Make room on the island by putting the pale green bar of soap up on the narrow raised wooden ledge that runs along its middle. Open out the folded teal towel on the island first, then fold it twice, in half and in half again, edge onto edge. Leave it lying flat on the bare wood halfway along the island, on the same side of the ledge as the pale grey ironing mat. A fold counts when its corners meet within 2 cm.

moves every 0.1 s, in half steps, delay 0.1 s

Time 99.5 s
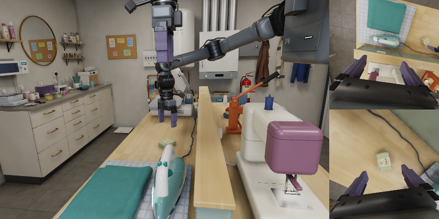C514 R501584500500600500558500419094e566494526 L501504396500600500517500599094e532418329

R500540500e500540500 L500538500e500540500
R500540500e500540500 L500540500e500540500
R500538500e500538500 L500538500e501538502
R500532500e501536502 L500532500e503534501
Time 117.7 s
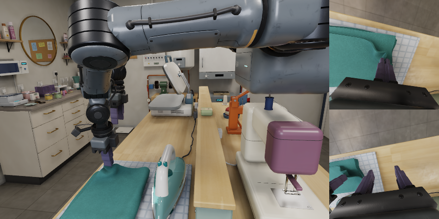C514 R445569468495600501516500599058e507468505 L448591417499597524517476596002e473490343

R479542422500500496500 L534466467534500499500
R478542420500500496500e465530419 L534466467532500498500
R478542420498500496500 L531468470530500499500
R478540420499500498500 L526472474526502500500
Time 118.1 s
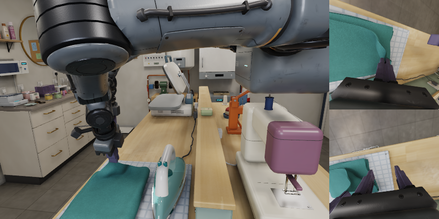C514 R440578451498600500517500599058e498475489 L455582410500588547517454587002e476491316

R483542421499500498500 L523480478520500501500
R483540423 L514486486513500499500
R486538428 L504494494506500500500
R490530439
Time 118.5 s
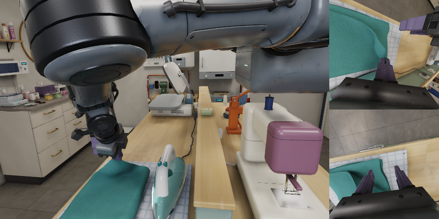C514 R435587433500600500517500599058e494484470 L459579406500582557517443581002e482492301

R494520455 L500500500502500499500
R495510476
L500500500
hold
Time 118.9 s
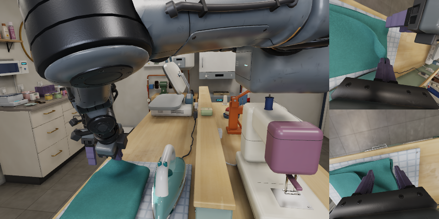C514 R434591425500600500517500599058e493490458 L459578406500581558517443580002e483492300

hold
R498524496502500499497
R497548493
R498560490
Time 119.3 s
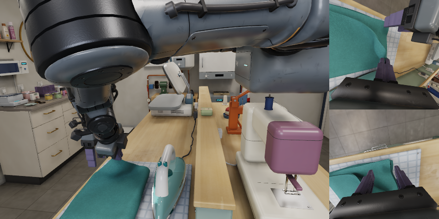C514 R434594425500600500517500599058e494491457 L459578406500581558517443580002e483492300

R498558494
R499548498
R500536500
R498520501
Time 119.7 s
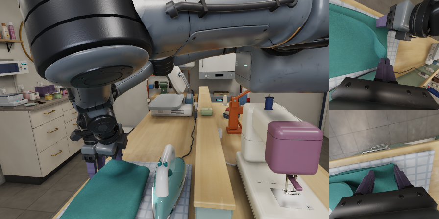C514 R433606423500600500517500599055e496502449 L459578406500581558517443580002e483492300

R498506501500500500497
R501506502500500500496
hold
R501506502500502500503
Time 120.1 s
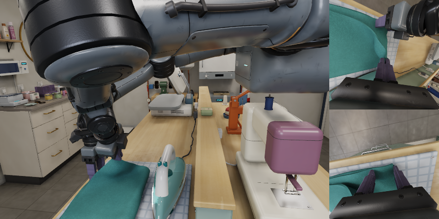C514 R433607423500600500517500599051e497504447 L459578406500581558517443580002e483492300

hold
R503506501503500501500
hold
hold
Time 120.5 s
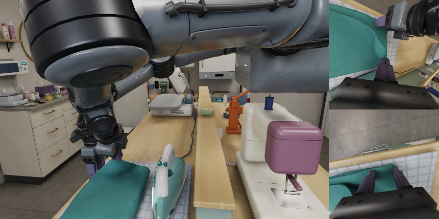C514 R433607423500600500517500599054e497504447 L459578406500581558517443580002e483492300

R503506501
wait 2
R502504499500500500490
R501502497500500500490
R501502491500502500490
R500504485
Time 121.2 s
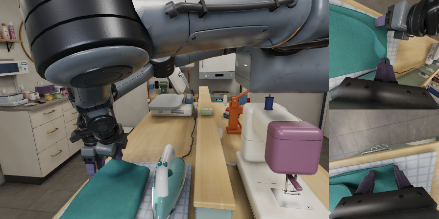C514 R433606423500600500517500599054e497504447 L459578406500581558517443580002e483492300

R500506478
R499504477502500499490
R498504475500500500490
R500504478500500500490
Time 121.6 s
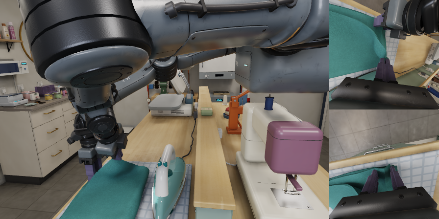C514 R432606418500600500518500598035e500507439 L459578406500581558517443580002e483492300

R502504488500500500490
R504506494500498500490
R502506499500500500490
R502506499500500500490
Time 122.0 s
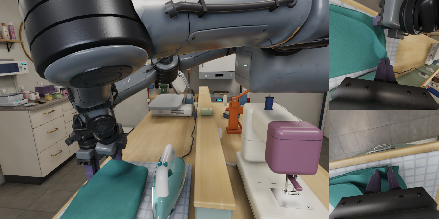C514 R432606417500600501517499599022e500508437 L459578406500581558517443580002e483492300

R504506498500500500490
R504506500500500500490
R504504500500500500490
R504498500500500500491
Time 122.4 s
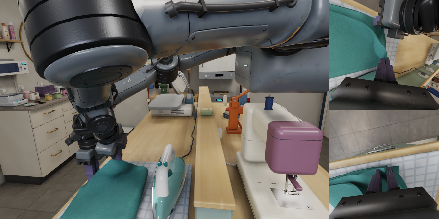C514 R432606417500600501517499598018e500508437 L459578406500581558517443580002e483492300

R505488502500500500491
R504474505500500500491
R505464507499500498492
R503456507499500498494
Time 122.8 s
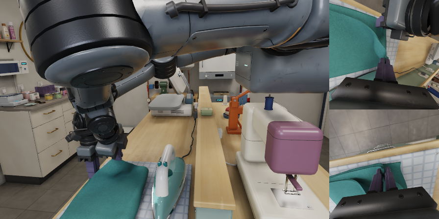C514 R432602417500600501517499598012e498504441 L459579406500581558517443580002e483492300

R502454506500500500494
R504458505500500500494
R503470503
R503486501
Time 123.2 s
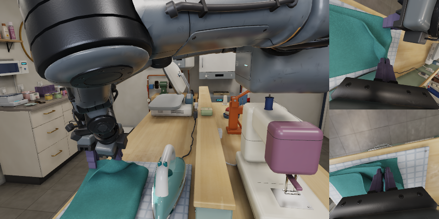C514 R433593419500600501517499598011e495495449 L459578406500581558517442580002e483492300

R500496500
hold
hold
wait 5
R500500500498500501510
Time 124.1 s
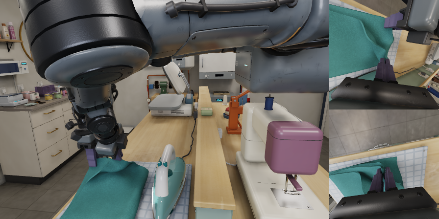C514 R433592419500600501517499598011e495494450 L459578406500581558517443580002e483492300

R500500500498500501506
hold
hold
hold
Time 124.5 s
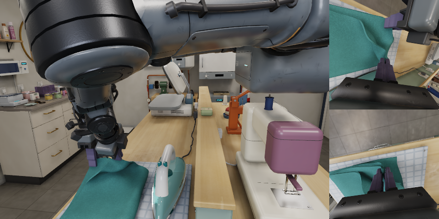C514 R433592419500600500518500598016e494493451 L459578406500581558517443580002e483492300

hold
hold
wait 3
R502522514
R501544523
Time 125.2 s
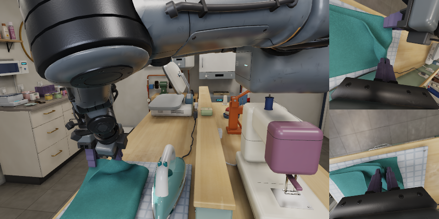C514 R433594420500600500517500598018e494494451 L459578406500581558517443580002e483492300

R500552515
R495548498
R495542487
R494532485500500500512
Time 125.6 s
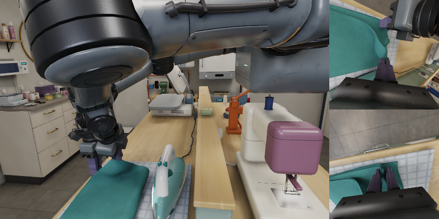C514 R433603421500600500517500598018e496501448 L459578406500581558517443580002e483492300

R496518495
R500506506501500502528
R504504520
R504504526500500500540
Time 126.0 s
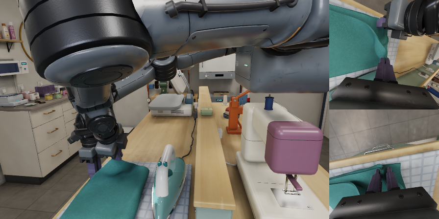C514 R433606421500600500517500598020e499506442 L459578406500581558517443580002e483492300

R504504526
R503500523500500500521
R503496518
R504486516502500499497
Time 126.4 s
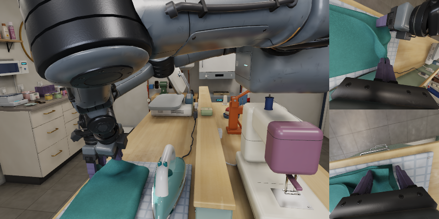C514 R433606426500600500517500599063e496504450 L459578406500581558517443580002e483492300

R503468507
R500452500500500500493
R499448492
R498452490
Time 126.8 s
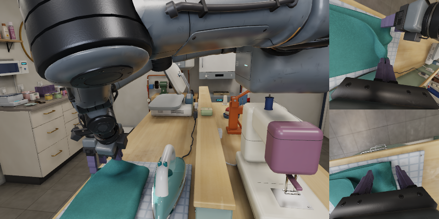C514 R434598427500600500517500599057e495498456 L459578406500581558517443580002e483492300

R501472491
R499490498
hold
hold
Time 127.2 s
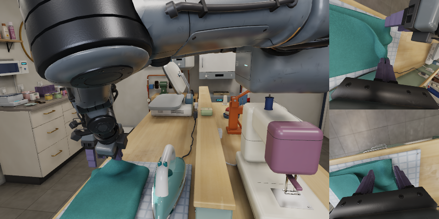C514 R433593426500600500517500599056e494494457 L459578406500581558517443580002e483492300

hold
hold
R502506504490500502497
R503510507480500504492
R502512516474500504500
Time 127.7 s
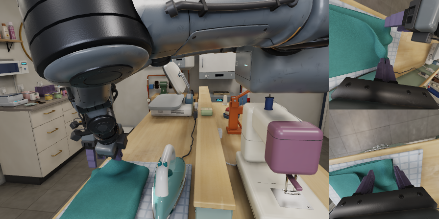C514 R434594426499600493517507598056e494494464 L459578406500581558517443580002e483492300

R502514516467500505487
R502514516466500505500
R504514516466500505496
R503512514466500505500
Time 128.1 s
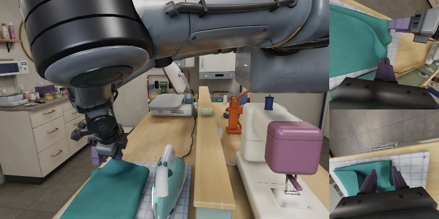C514 R434597429495596472516528594039e496497479 L459578406500581558517442580002e483492300

R501514513470500506500
R500522504480500504500
R499530492490500502500
R498530486496500500500
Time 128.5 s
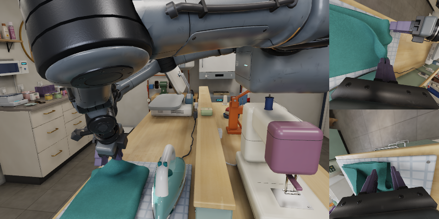C514 R434602431492589454515546587039e501504491 L459578406500581558517443580002e483492300

R499524487
R500516496
hold
hold
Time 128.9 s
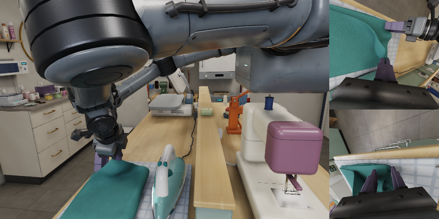C514 R434605429492588454515547587039e501507488 L459578406500581558517443580002e483492300

R500500500500500500497
hold
hold
hold
hold
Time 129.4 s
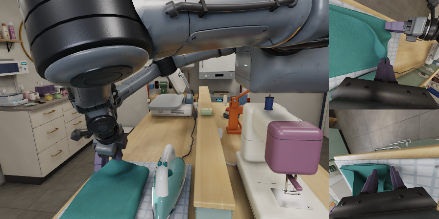C514 R434605429492588454515547587036e501507488 L459578406500581558517443580002e483492300

hold
hold
hold
R500502500500500500503
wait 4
R502500499500500500497
hold
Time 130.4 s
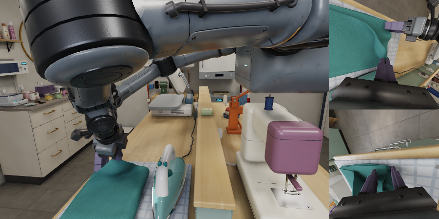C514 R434606429492588454515547587039e501507488 L459578406500581558517443580002e483492300

R500500500500500500509
hold
hold
R502502499500500500464
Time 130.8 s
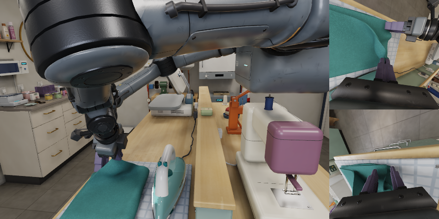C514 R434605429492588453515547587036e501507488 L459578406500581558517443580002e483492300

R501502497
R500500494
R498496490
R499494487
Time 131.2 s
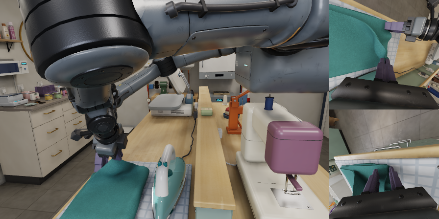C514 R434605428492588453515547587023e501507488 L459578406500581558517443580002e483492300

R498492486
R497492488
R498494490
hold
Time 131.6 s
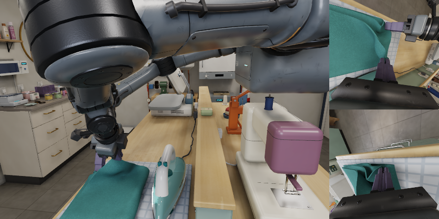C514 R434604426492588454515547587003e500506487 L459578406500581558517443580002e483492300

hold
hold
R500498500503500501500
R499486503508500499500
R500472504516500498500
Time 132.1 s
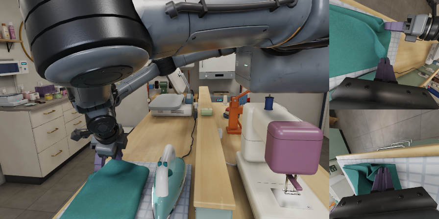C514 R434603425492589454515547587003e500506486 L459578406500581558517443580002e483492300

R500460506523500497500
R501454508526500496500
R501458508524500495500
R502468504518500497500
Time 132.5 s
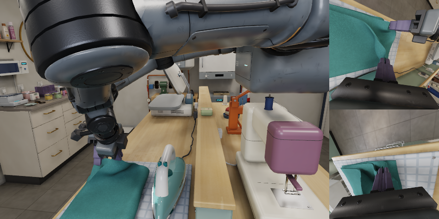C514 R434595426494595468516532593003e497498483 L459579406500581558517443580002e483492300

R501484502510500498500
R501496502
hold
hold
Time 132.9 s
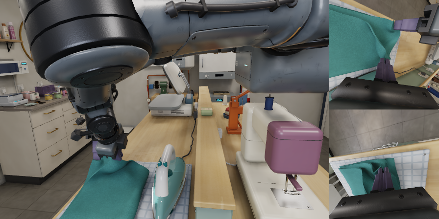C514 R434591427496597476516524596003e496494479 L459579406500581558517443580002e483492300

hold
R501482502 L500494500
R503462503 L499488498
R503444507504500498500e500456511 L492476497497500499500
R505432511506500498500 L485462491493500499500
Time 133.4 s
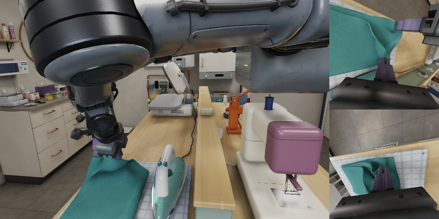C514 R434586427495597476517524596003e496489482 L459577405500581558517443580002e483491300

R508414519508500499500 L473438481487502499500e492448507
R511404528512500497500 L463420472482502499500e493428514
R510398530514500497500 L457412468480500498500
R510398529514500497500 L455410469479500496500
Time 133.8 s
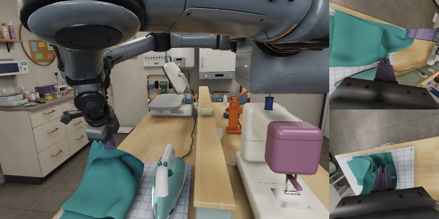C514 R436569431496598482517518597003e497478485 L453564402501586551517450585002e482481301

R514400533516500496500e513424495 L458412467477502496500
R513400538516500496500e522406491 L459412463478500498500
R516404543514500497500e527404491 L463414457480500498500
R517406551514500497500e532410493 L467414451480502498500
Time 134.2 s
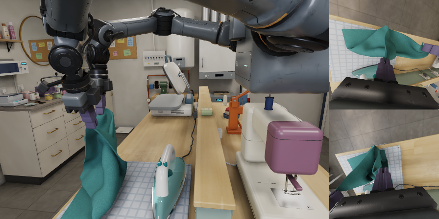C514 R439547438498600493517508598003e500461485 L444545394503593537516463592002e482467307

R521412561514500497500e536420498 L470418448478502500500
R523418566514500497500e541426500 L475424443478500500500e520422527
R524424574512500497500e542436509 L481430437480500499500e531412524
R526430578512498497500e541446516 L485432431481500501500e533422517
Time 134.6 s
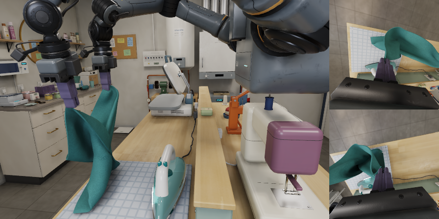C514 R444525453500600504517496598003e511439486 L437525381503598521517479596002e487447313

R529436581512498497500e546446511 L490438428484500502500e535434512
R529440586512500497500e548448511 L492440428484500502500e534442510
R529442586512500497500e542458513 L494442427484500502500e534446514
R527444582510500498500e538468515 L493444429486500502500e533448517
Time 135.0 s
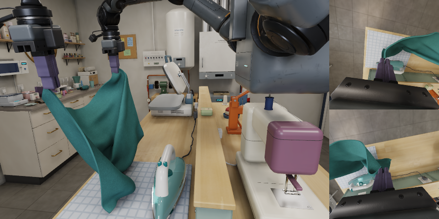C514 R450513469501599511517489598003e519430489 L434513367502599510517490598002e493437314

R523454571508500499500e532474509 L495454440487500501500
R518466553507500497500e525478498 L495466457490500502500
R510482529e512484493 L497482477494500500500
L500492494
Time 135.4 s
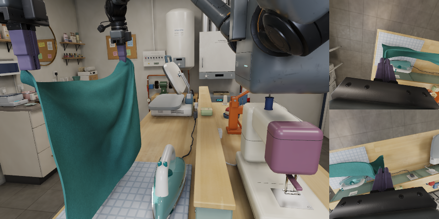C514 R455502485503599517516483597003e526424491 L433503354500600502517498599002e498429316

L500500500498500501500
R500500500 L500502500498500501500
hold
hold
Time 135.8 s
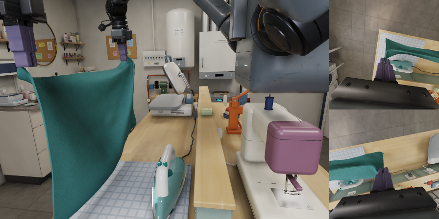C514 R455502486503598517516482597003e526423490 L433502353500600500517500599002e499428317

R498498501
hold
hold
hold
